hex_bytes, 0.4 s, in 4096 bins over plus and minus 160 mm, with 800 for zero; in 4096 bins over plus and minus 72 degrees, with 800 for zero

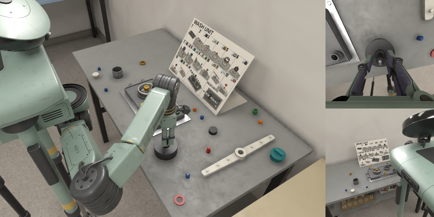R 9 742 619, 0 100 0, 24 0 -97, 36. Base. Camera 824, 0 69 72, 100 0 0

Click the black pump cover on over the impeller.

8028008AA800800800B42800800800
